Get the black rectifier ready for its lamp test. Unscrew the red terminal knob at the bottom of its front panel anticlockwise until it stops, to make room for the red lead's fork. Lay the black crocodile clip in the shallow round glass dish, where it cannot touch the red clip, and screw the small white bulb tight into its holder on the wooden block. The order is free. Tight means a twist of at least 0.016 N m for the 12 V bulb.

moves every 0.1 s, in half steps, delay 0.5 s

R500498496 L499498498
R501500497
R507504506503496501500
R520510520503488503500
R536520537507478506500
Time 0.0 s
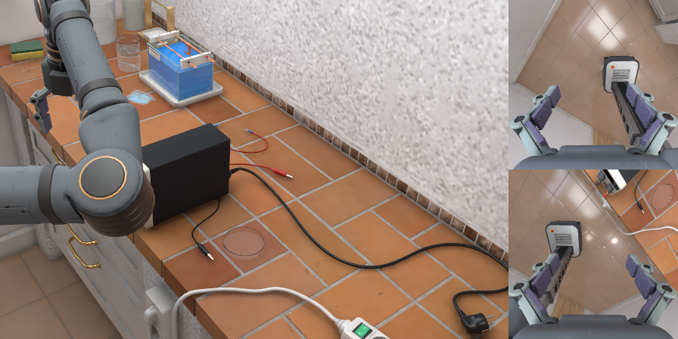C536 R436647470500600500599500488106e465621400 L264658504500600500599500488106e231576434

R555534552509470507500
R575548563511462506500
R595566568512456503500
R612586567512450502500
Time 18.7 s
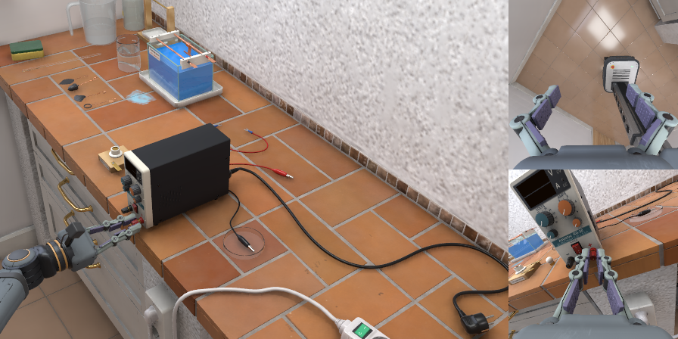C536 R448719493579500561556542428011e395698380 L263659504500600500599500487106e231576434

R499500498446500456500
R499500498423500438500
R499500498413500431500
R499500498408500429500
R499500498408500429500
R499500498407500427500
R499500498407500427500
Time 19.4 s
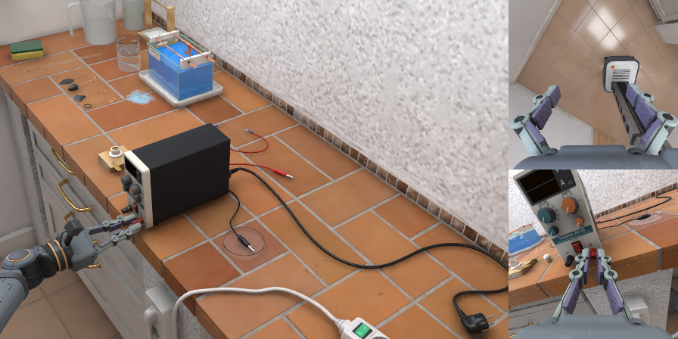C536 R448719493579500561559530425011e395698380 L263659504500600500599500487106e231576434

R499500498407500427500
R500500500411500432500
R500500500435500450500
hold
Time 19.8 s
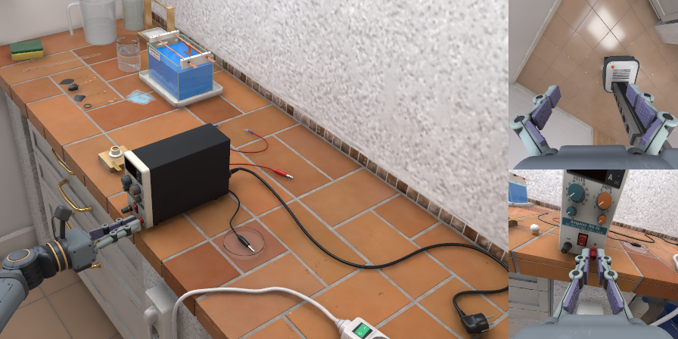C536 R448719493579500561559471425011e395698381 L263659504500600500599500487106e231576434

R500500500484500487500
hold
hold
hold
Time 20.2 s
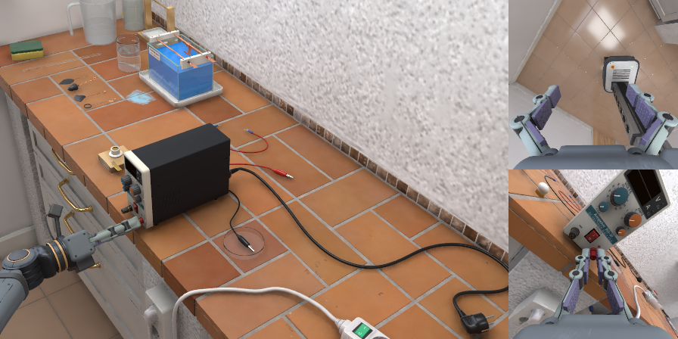C536 R448719493579500561537420452011e395698380 L263659504500600500599500487106e231576434

R499500498470500476500
R499500498437500451500
R499500498411500432500
R499500498400500421500
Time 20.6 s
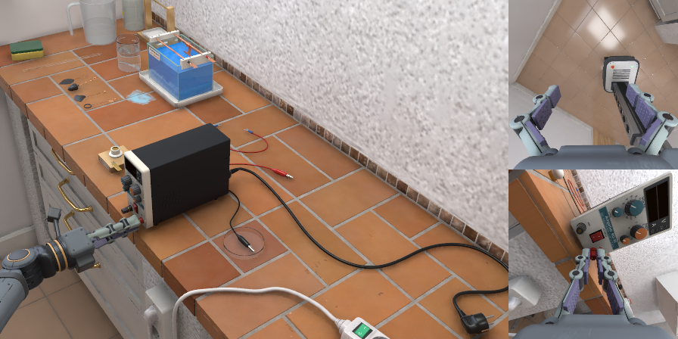C536 R448719493579500561526409467011e395698381 L263659504500600500599500487106e231576434

R499500498397500418500
R500498500394500417500
R500498500394500417500
R500498500394500417500
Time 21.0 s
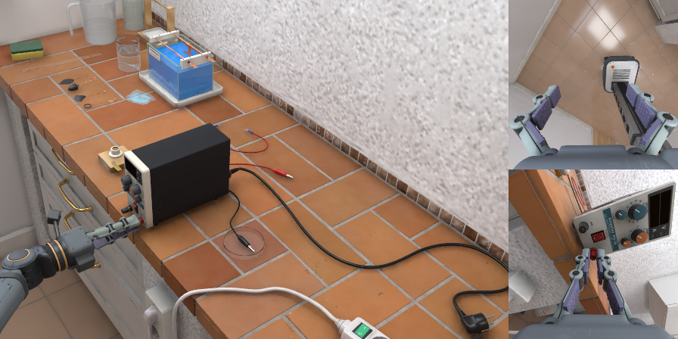C536 R448719493579500561517404478011e395698381 L263659504500600500599500487106e231576434

R499500498394498417500
R501500497400498421500
R501500497424498441500
R501500497456500464500
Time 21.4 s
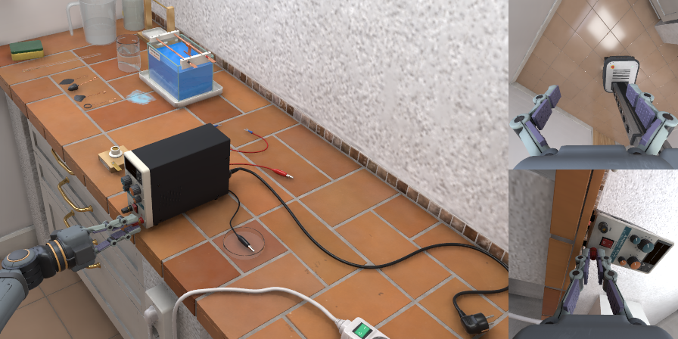C536 R448719493579500561476408531011e394698381 L263659504500600500599500488106e231576434

R499500498480500485500
hold
hold
hold
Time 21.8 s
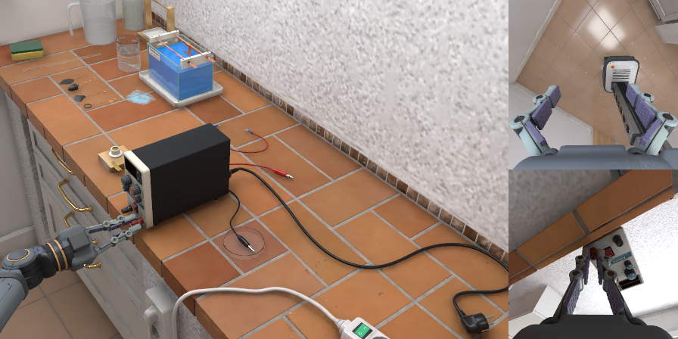C536 R448719493579500561445456571011e395698381 L263659504500600500599500487106e231576434

R499498498471500478500
R499498498441500454500
R499498498417500434500
R499498498406500425500
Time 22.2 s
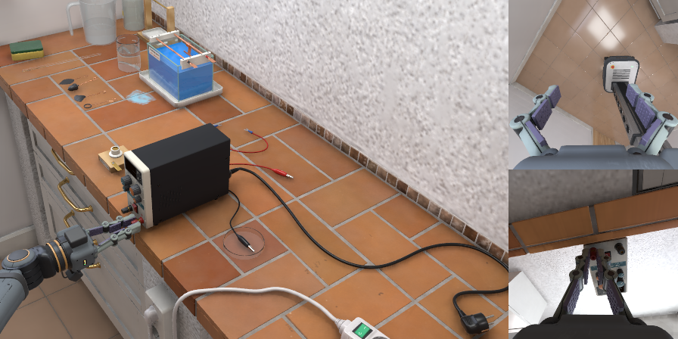C536 R448719493579500561440479577011e395698380 L263659504500600500599500488106e231576434

R499498498401500423500
R499498498400500421500
R499498498400500419500
R499498498400500419500
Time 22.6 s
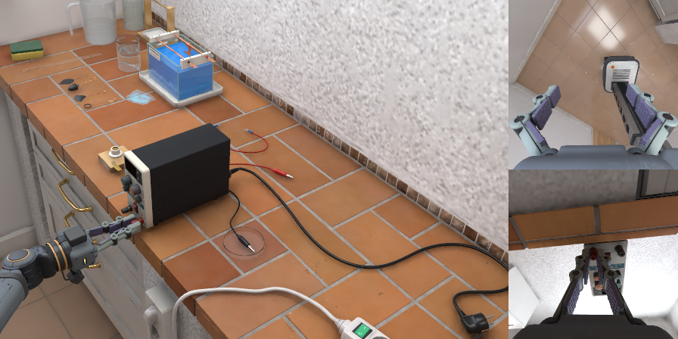C536 R448719493579500561439494579011e395698380 L263659504500600500599500487106e231576434

R499498498400500419500
R499496498404500424500
R499496498428500444500
hold
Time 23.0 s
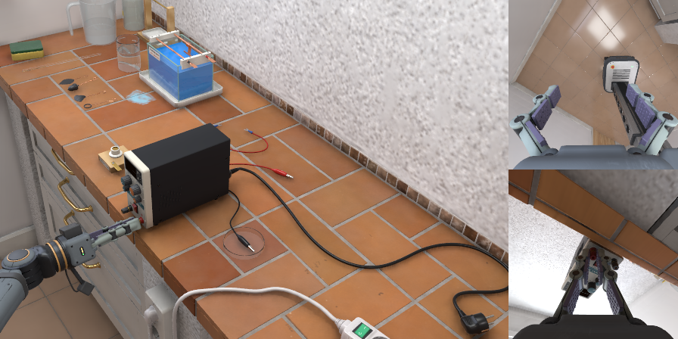C536 R448719493579500561449555566011e394698380 L263659504500600500599500488106e231576434

hold
hold
hold
hold
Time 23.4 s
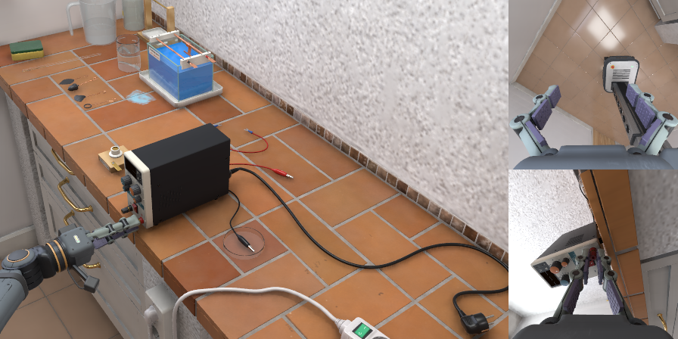C536 R448719493579500561482595524011e394698380 L264659504500600500599500487106e231576434

R499498498500500500506
hold
hold
hold
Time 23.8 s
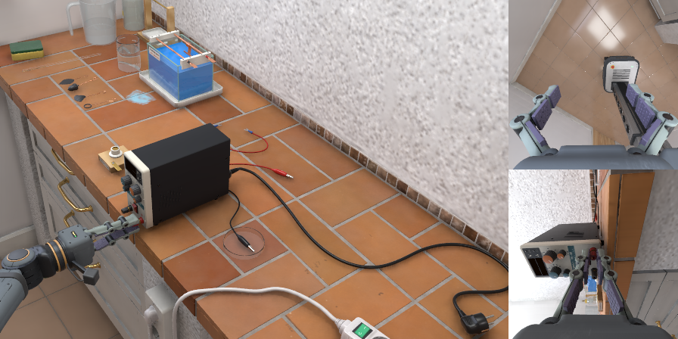C536 R448719493579500561496600505011e394698380 L264659504500600500599500487106e231576434

hold
R500498496
R498498494506500504500
R498498494536500528500
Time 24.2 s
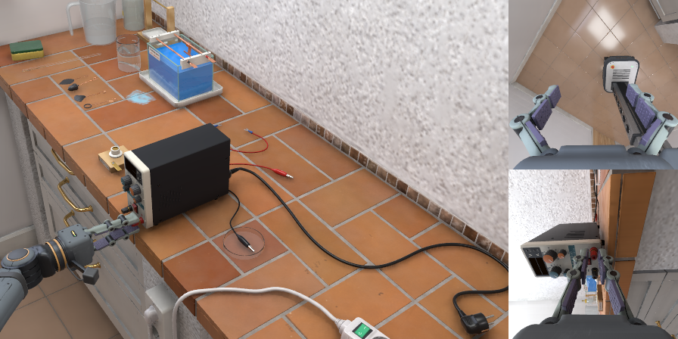C536 R448719493579500561496600505017e394698380 L263659504500600500599500488106e231576434

R498498496570500555500
R501498497599500577500
R503500497612500587500
R502500499616500591500
R501500497619500592500
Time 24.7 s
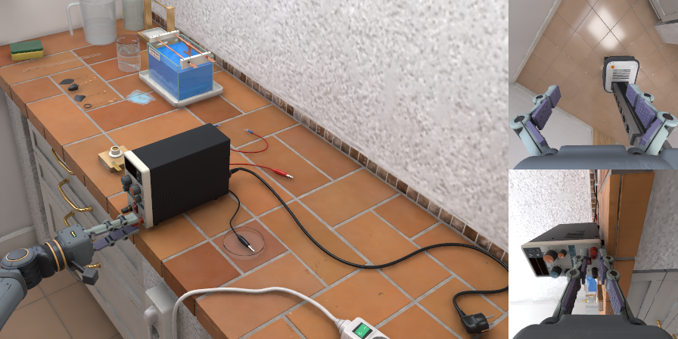C536 R448719493579500561495600507017e394698380 L263659504500600500599500487106e231576434

R499498498619500594500
R499498498619500594500
R501498497619500594500
R502500499619500594500
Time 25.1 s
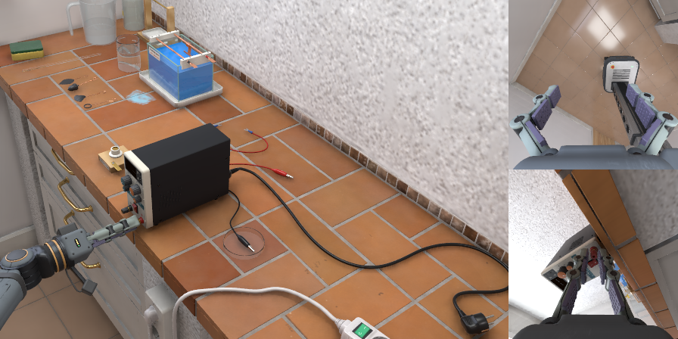C536 R448719493579500561460576551017e394698380 L263659504500600500599500487106e231576434

R504500498619500594500
R504498498619500594500
R501498497619500594500
R501498497619500594500
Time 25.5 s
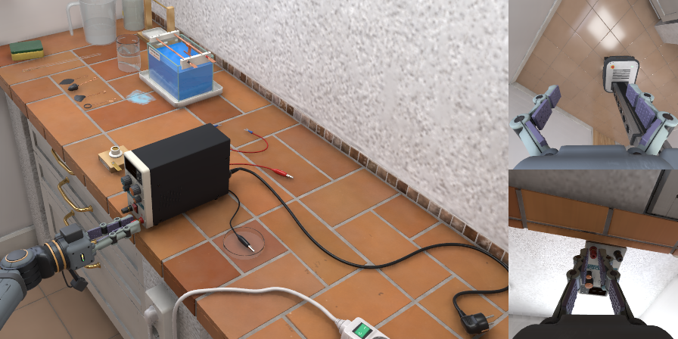C536 R448719493579500561439506579017e394698380 L263659504500600500599500487106e231576434

R499500498619500594500
R499500498619500594500
R500500500619500594500
R500500500619500594500
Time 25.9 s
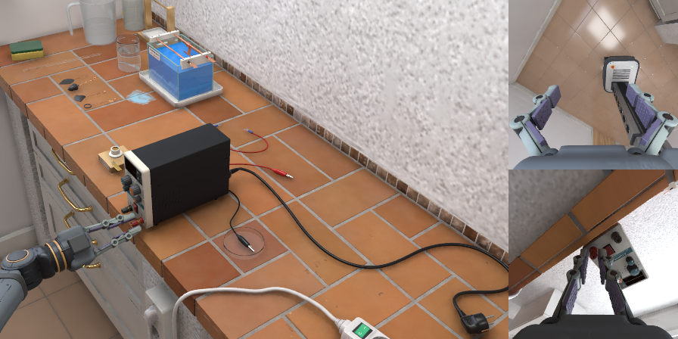C536 R448719493579500561455432558017e394698380 L263659504500600500599500487106e231576434

R499500498619500594500
R498498496619500594500
R498498496619500594500
R501498497619500594500
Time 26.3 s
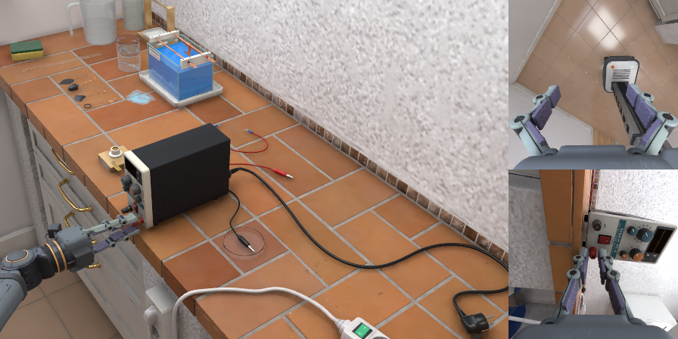C536 R448719493579500561499400501017e394698380 L263659504500600500599500487106e231576434

R501498497619498594500
R501498497619498594500
R502498499619498594500
R502498499619500594500
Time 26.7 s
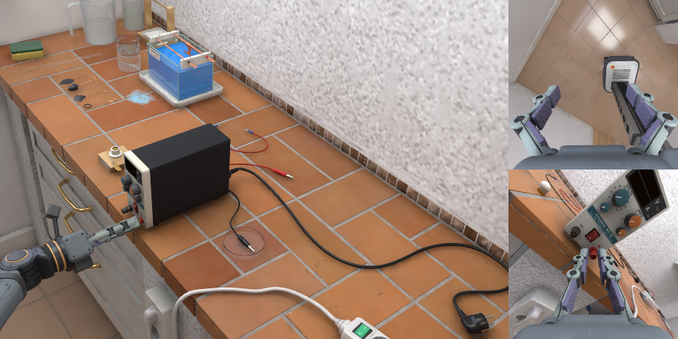C536 R448719493579500561543430444017e394698380 L263659504500600500599500487106e231576434

R502498499619500594500
R502498499613500590500
R502498499584500568500
hold
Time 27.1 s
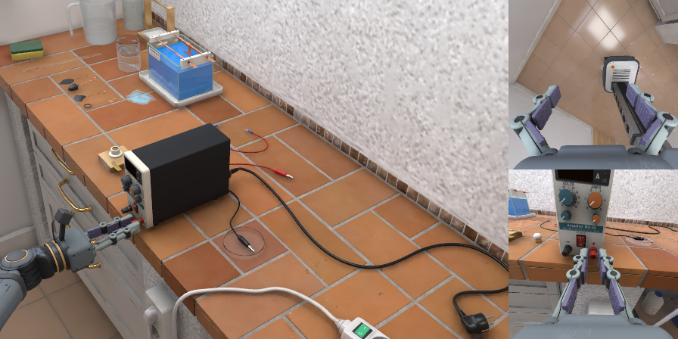C536 R448719493579500562562503421017e394698380 L263659504500600500599500487106e231576434

hold
hold
R501500497503500501500
R501500497502500499492
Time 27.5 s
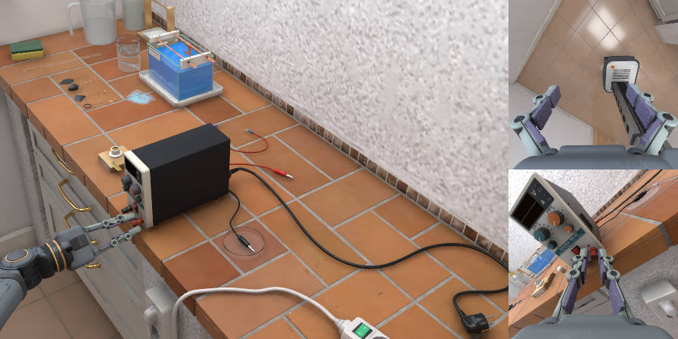C536 R448719493579500561542573446017e394698380 L263659504500600500599500487106e231576434

hold
hold
hold
hold
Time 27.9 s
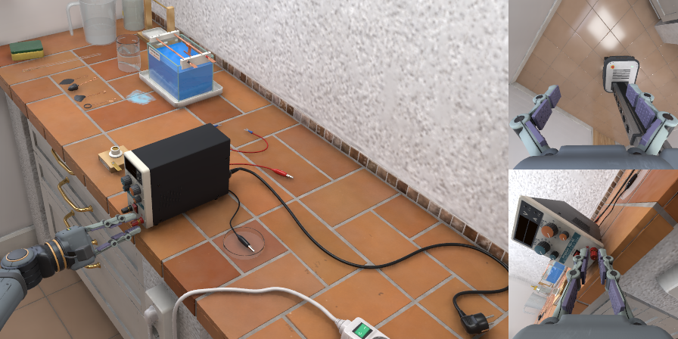C536 R448719493579500561532585458017e394698380 L263659504500600500599500487106e231576434

hold
hold
hold
R499498498472500480500
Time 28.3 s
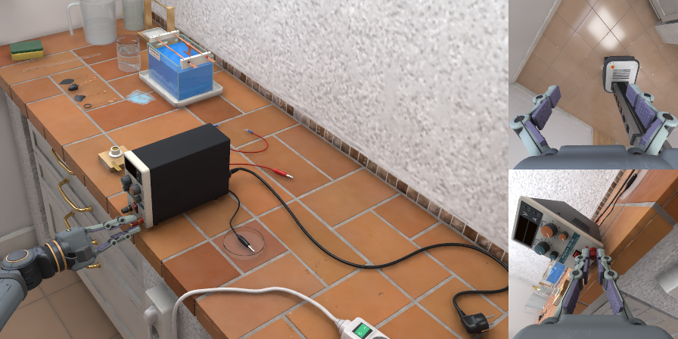C536 R448719493579499561533585458011e394698380 L263659504500600500599500487106e231576434

R501498497445500458500
R501498497422500440500
R499498498413500431500
R499498498410500428500
R499498498409500426500
R499498498407500427500
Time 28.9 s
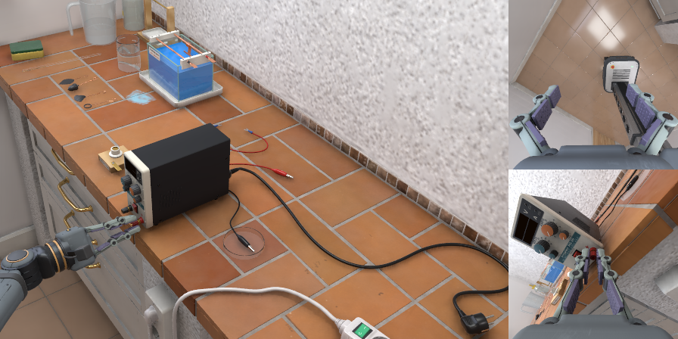C536 R448719493579500561536581453011e394698380 L263659504500600500599500487106e231576434

R499498498407500427500
R501498497407500427500
R501498497413500431500
R501498497437500449500
